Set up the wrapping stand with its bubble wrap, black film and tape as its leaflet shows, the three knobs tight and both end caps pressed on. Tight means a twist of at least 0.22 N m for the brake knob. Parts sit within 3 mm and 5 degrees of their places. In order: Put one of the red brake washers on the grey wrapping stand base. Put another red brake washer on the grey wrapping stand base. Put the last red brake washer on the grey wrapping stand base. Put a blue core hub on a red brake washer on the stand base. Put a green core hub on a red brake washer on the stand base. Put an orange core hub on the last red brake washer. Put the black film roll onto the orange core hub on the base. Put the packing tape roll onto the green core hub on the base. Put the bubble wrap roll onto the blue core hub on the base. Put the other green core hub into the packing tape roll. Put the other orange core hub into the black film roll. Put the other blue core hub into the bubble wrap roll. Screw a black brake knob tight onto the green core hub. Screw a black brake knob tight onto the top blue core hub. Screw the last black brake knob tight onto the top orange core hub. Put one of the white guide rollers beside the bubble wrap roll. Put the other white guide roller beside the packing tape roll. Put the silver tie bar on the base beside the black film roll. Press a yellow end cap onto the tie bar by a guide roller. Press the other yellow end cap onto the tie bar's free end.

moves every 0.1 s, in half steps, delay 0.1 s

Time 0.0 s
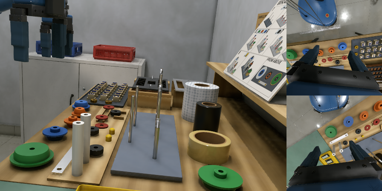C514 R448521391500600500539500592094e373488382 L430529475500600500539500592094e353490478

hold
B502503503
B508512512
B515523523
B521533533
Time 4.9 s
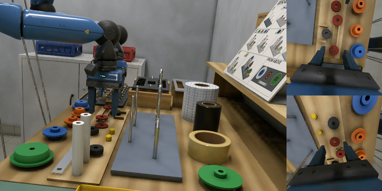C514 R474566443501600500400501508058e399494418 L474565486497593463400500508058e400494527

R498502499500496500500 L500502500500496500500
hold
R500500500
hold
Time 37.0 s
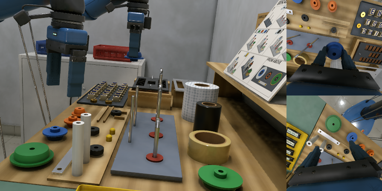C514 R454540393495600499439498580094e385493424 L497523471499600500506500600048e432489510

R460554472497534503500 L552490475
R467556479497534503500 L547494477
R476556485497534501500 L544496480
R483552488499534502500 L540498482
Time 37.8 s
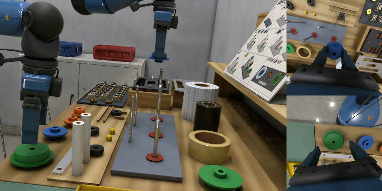C514 R445563387491600500487499599094e383492428 L515522463500600500506500600048e447481502

R496522498497526501500 L509516499
R498516499499522502500 L502512501
R498510499499518502500 L500506500
R498504499500512500500 L500504500
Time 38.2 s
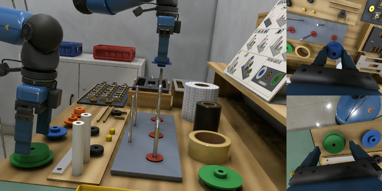C514 R444567387490599500504500600094e384493427 L516525463500600500506500600048e447481502

hold
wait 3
R500500500
R500502500 L502498501
R500504500
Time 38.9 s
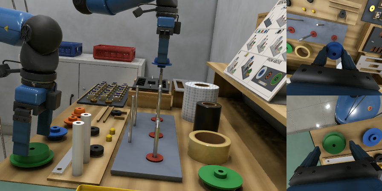C514 R444567387490600501506500600094e384493427 L516525463500600500506500600048e447481502

R500508500 L502500501
R500510500
R498510499 L499502502
R498510499
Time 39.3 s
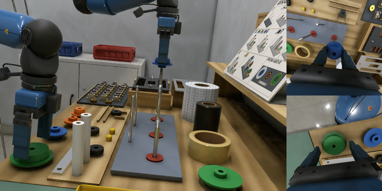C514 R444569386490600501506500600094e384493427 L516526464500600500506500600048e448481502

R498510499 L500502500
R498510499498500499500 L500502500
R500510500 L500504500
R499508502 L500506500
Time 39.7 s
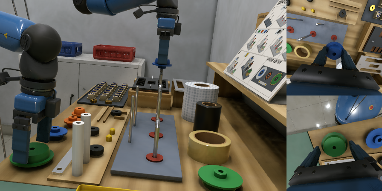C514 R444571386490600500506500600094e384493427 L516527464500600500506500600048e447481502

R498506499 L500506500
R498506499 L500506500
R500504500 L499506502
R500502500 L499506502
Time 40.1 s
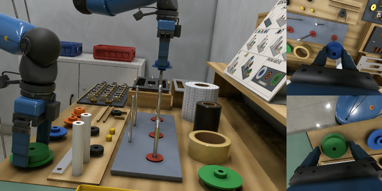C514 R444573386490600500506500600094e385493427 L516528464500600500506500600048e447481502

hold
hold
R500500500499500502460 L500506500
R500500500499500502460 L500512500
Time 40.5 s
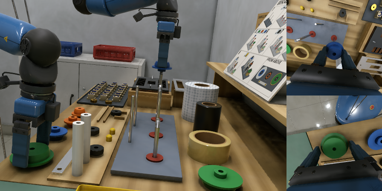C514 R444573386490599500506501600094e385493427 L516529464500600500506500600048e447481502

R500498500500500500460 L500520500
L498526499
L500530500
L500534500
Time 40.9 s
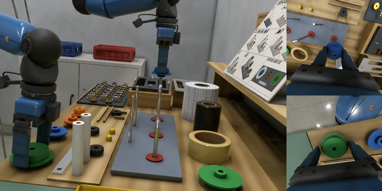C514 R444573386490599500506501600092e385493427 L516535464500600500506500600048e447481503

R498500499500500500460 L502534501
R500500500500500500460 L500534500
R500500500500500500490 L500534500
R500500500500500500490 L500534500
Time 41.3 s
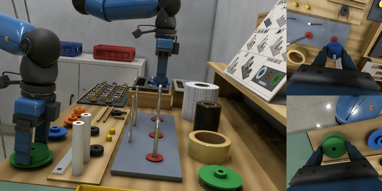C514 R444573386490599500506501600074e385493427 L516544464500600500506500600048e447481503

R500500500500500500490 L500528500
L499524502
L499520502
L499516502
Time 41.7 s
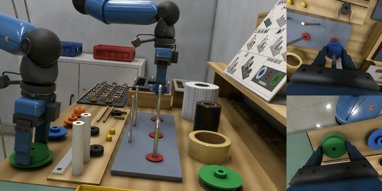C514 R444573386490599500506501600074e385493427 L516549464500600500506500600048e447481503

L500510500
L500506500
hold
hold
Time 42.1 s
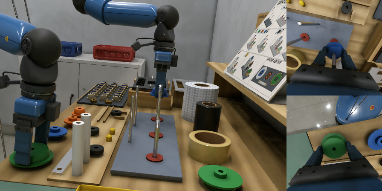C514 R444573386490599500506501600074e385493427 L516551464500600500506500600048e447481502

L500500500500500500516
hold
hold
hold
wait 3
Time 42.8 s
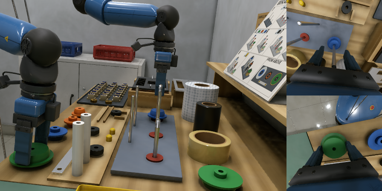C514 R444573386490599500506501600074e385493427 L516551464500600500506500600064e447481502

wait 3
R502494501 L500492500
R502484501 L500482500
R502472501 L497470501
R504464502 L495458502
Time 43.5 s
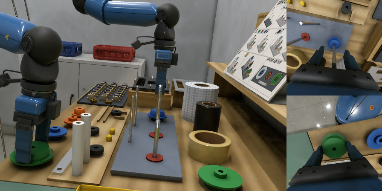C514 R444571386490599500506501600074e384493427 L516548464500600500506500600064e447482503

R504452500 L496446500
R507442499 L496438500
R512436498 L490432502
R515432500 L481430505
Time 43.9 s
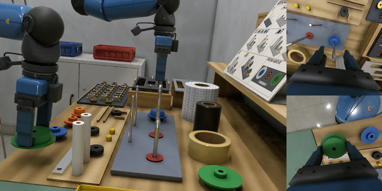C514 R446559386490600500506501600074e384493427 L515535464500600500506500600064e445482503

R519430502 L460442507
R524430504 L440458509501500498500
R534430508 L421482507
R545434511 L409504504501500498492
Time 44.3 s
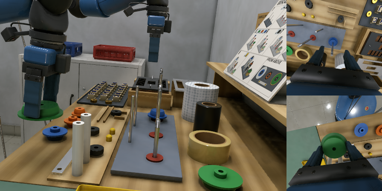C514 R452541387490599500506501600074e388493424 L502524466501600500506500600064e436487507

R561452515 L405516503
R575474517 L406522501501500498500
R581490515 L410526501
R581496513501500498500 L414530502499500497500
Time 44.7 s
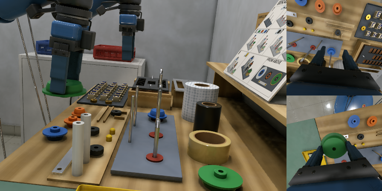C514 R465535390489599500506501600074e401494417 L484527466503600500506500600056e420493514

R580498512 L416534503
R578498512 L418538504499500497500
R577498509500500500500 L426544501
R573500507 L435548498499500497500
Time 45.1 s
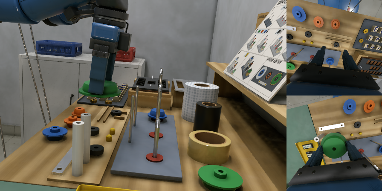C514 R483534393490599500506501600074e416493413 L466535466506600500506500600056e407494524

R567506505 L447554497499500497500
R563508505 L460558496499500497500
R557508505 L473558497499500497500
R553508503 L481556498499500497500
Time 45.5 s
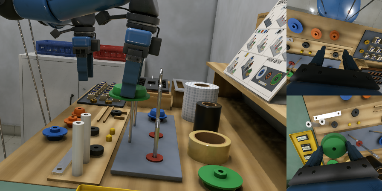C514 R498536394489599500506501600074e429489411 L455548466508600500506500600056e402494531

R547510503 L485552500499500497500
R540512502 L489546500500500496500
R532516501 L494540499
R524518500 L496534500499500497500
